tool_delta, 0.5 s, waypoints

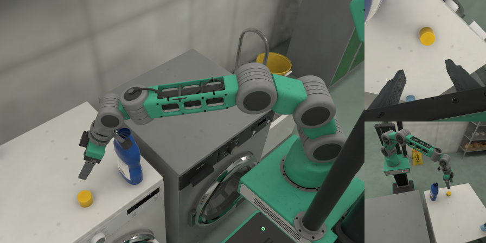R -291 876 634, -44 90 0, 2 0 -100, 76. Camera 1074, 1 73 68, 100 -1 0

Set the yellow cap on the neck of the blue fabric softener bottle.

R536513602499520499500
